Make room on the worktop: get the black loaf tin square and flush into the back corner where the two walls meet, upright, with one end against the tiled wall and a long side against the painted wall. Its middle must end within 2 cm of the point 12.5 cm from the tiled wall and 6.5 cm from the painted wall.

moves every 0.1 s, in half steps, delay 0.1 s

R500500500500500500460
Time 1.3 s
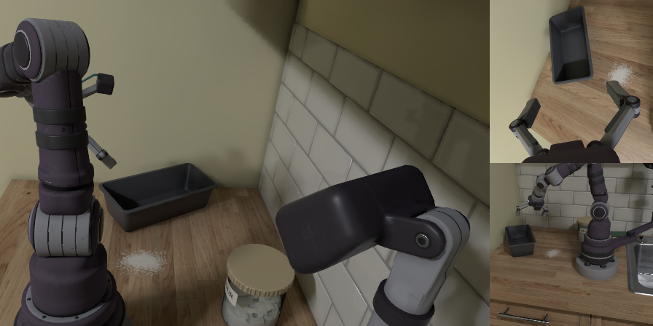C527 R446585407532577555573517434092e454528349

R507504503498500504460
R521510507496500509460
R539526511490500518460
R557544514486500527462
R565560515482500531500
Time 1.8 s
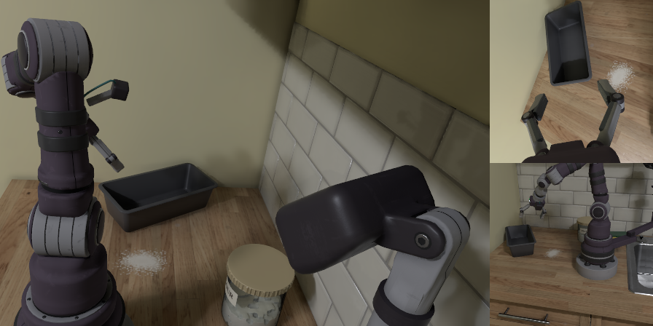C527 R452589409524582551572520433064e457528347

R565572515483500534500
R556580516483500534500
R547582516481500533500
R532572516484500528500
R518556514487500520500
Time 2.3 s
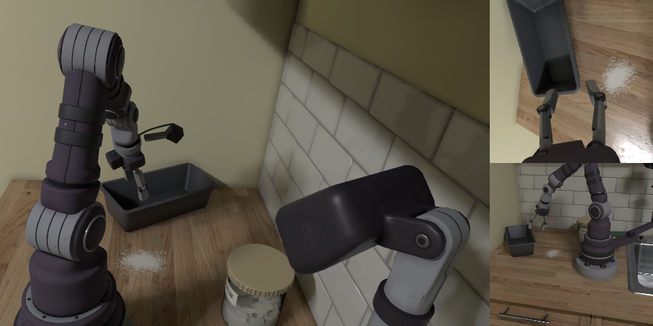C527 R464607412502592538565528430044e464531359

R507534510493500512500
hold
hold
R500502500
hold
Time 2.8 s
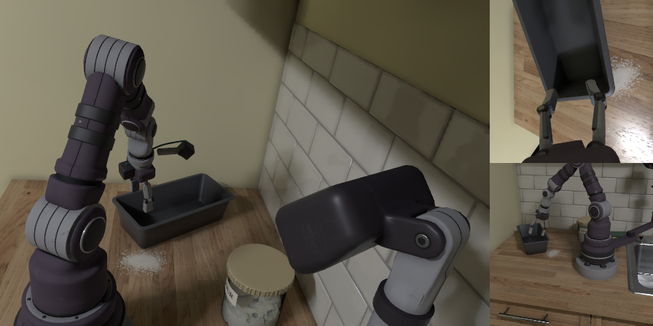C527 R465611414497593535564529429044e466533363

hold
hold
R512498488
R527496473
R543496456
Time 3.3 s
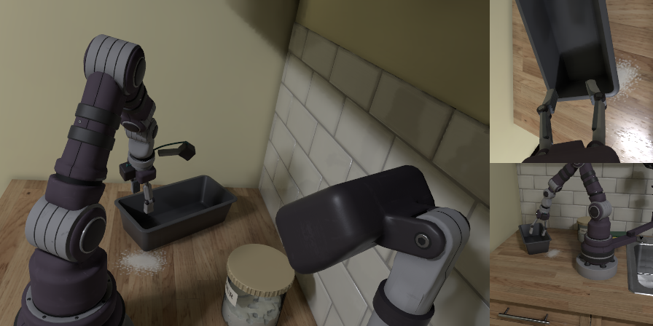C527 R467611412497593535564529429044e466533361

R554502447500498500500
R552522457
R541544476
R523556497498498499500
R509556508
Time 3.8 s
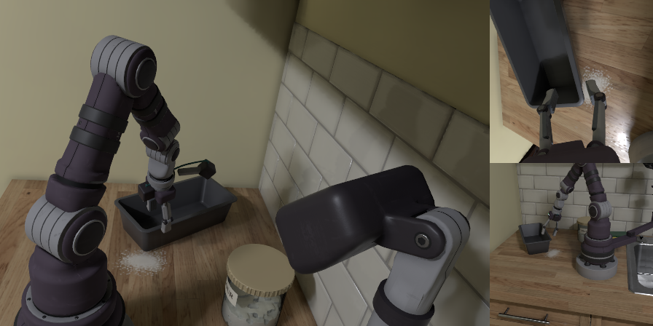C527 R477617404496593535565529430044e471534361

R501542512
R500528511500500500500
R499514506
hold
hold
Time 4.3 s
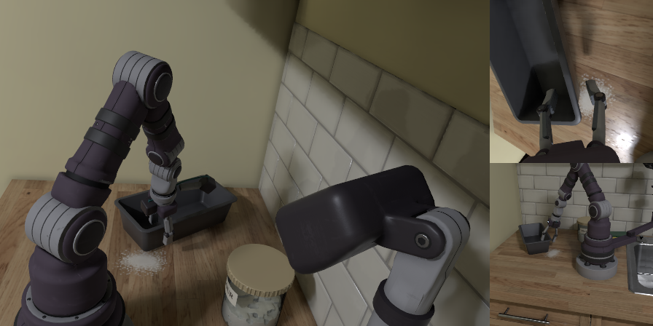C527 R477623406496594535565529430044e473537367

hold
R500500500500500500460
R500500500500500500460
R500500500500500500460
R500500500500500500460
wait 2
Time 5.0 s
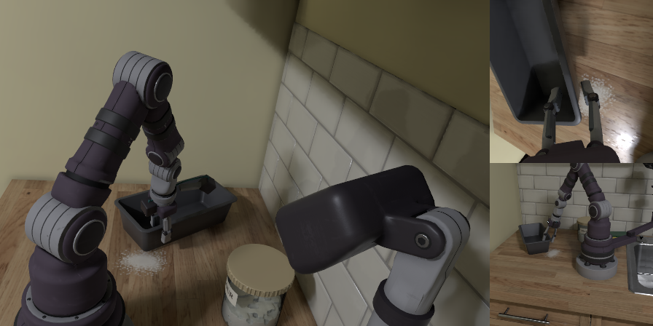C527 R477623406496594535565529430022e473537367

hold
hold
hold
hold
R502500510500504500500
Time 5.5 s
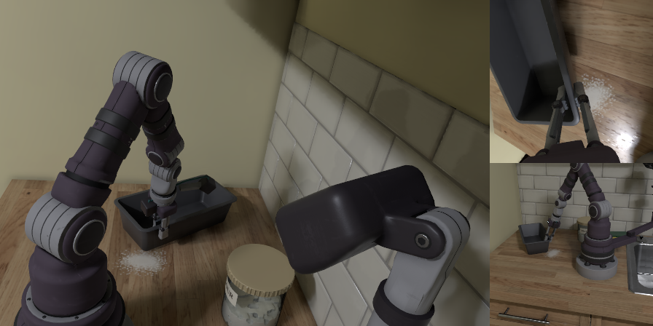C527 R477623406496594535565529430009e473537367

R505500524500510500500
R510500546500520500500
R518500569502532501500
R522500584503538499500
R524500591503540499500
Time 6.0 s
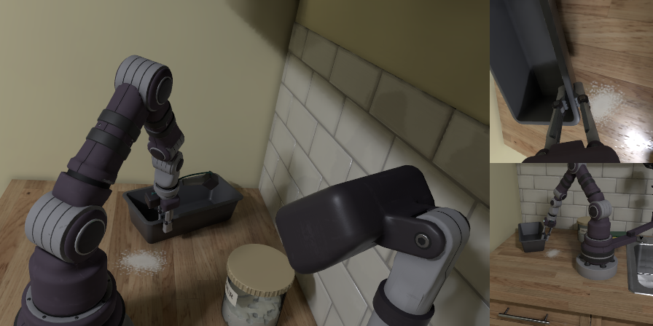C527 R479623415501594535554529421009e473541372

R525500594503540499500
R526500594502540501500
R525498587502536501500
R523498578503532499500
R517498560503524499500
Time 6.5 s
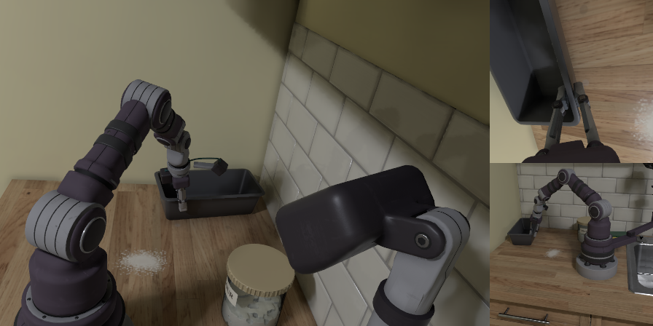C527 R485623436511594533528529408009e472554382

R512498542503516499500
R508498527503510499500
hold
hold
R500498500500500500500
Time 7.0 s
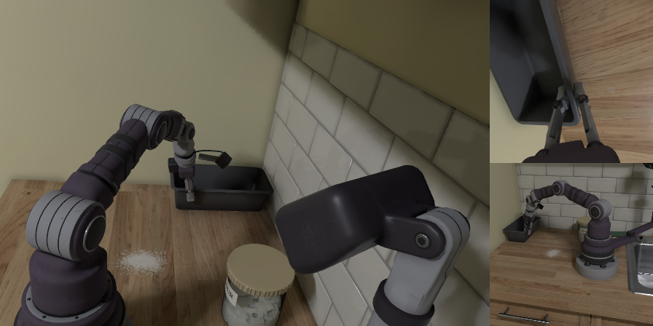C527 R487623443515593532518529406009e470561385

R500498500
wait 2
R501500503
R503500503
R504500506
R504500506
R506498507
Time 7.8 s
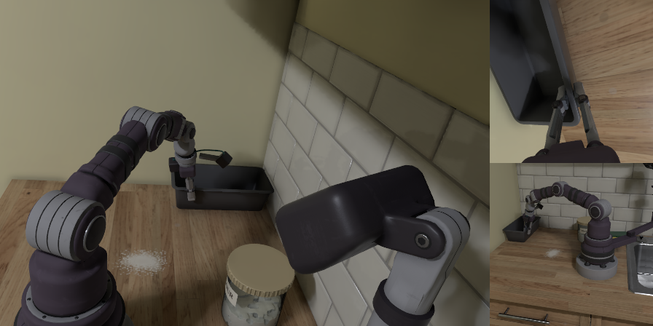C527 R488623444515594532518529406009e470563385

R506498507
R506500507
R508500508
R510498507
R500500500
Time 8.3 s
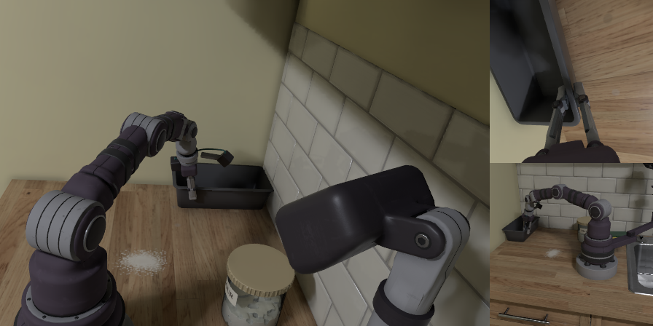C527 R488623445514594531519529406009e470565386

R501500498
hold
hold
hold
hold
R501498498500500500540
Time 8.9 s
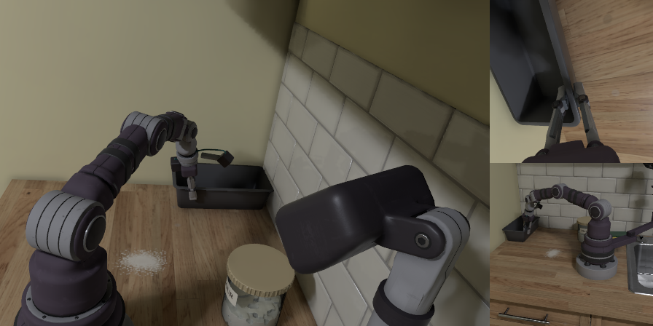C527 R488623445515594532519529406009e470564386

R501498498500500500540
R500498500500500500540
R500500500500500500540
R500500500500500500540
hold
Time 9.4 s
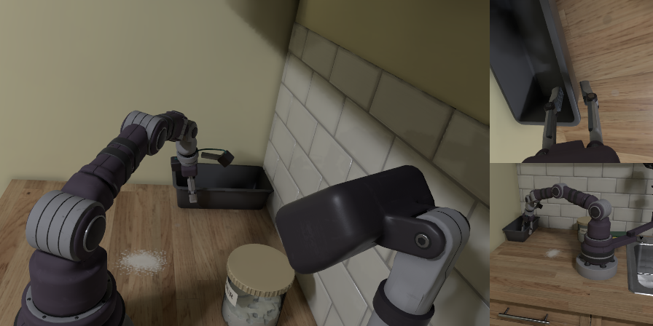C527 R488623445515593532519529406037e470564386

hold
hold
hold
hold
R499494497
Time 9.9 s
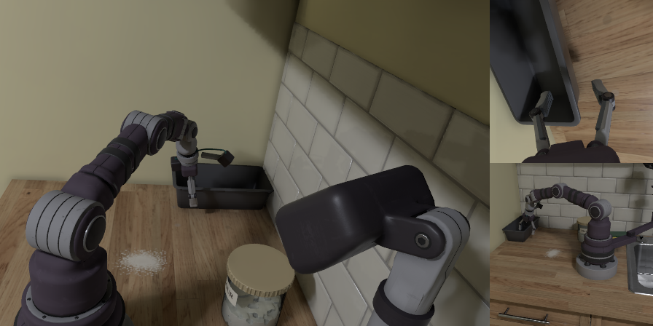C527 R488623445515593532519529406059e470564386

R496476489
R492454479
R486430463
R481416448
R477412433
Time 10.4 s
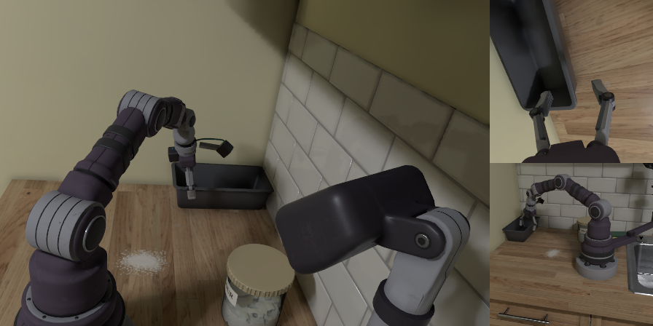C527 R486612439515593533519530406059e470550380

R478420431
R481438439
R485460454
R492480474
hold
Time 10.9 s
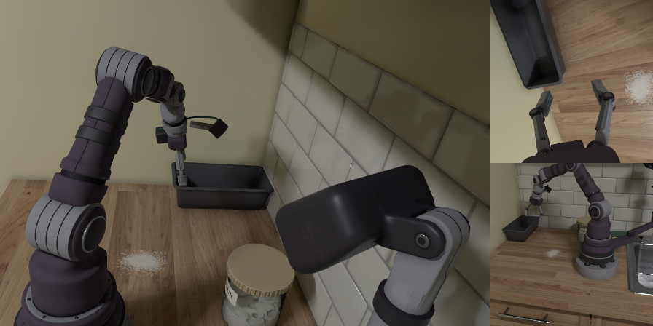C527 R482599427515593533519530406059e467537368

hold
hold
hold
hold
hold
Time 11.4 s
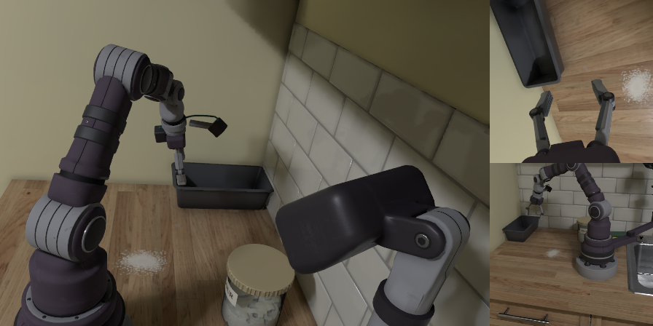C527 R482599427515593532519529406059e467537368

hold
hold
hold
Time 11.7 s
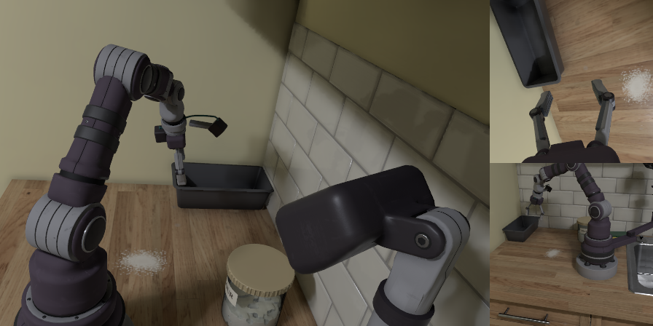C527 R482599427515593532519529406059e467537368

hold
hold
hold
hold
hold
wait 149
done
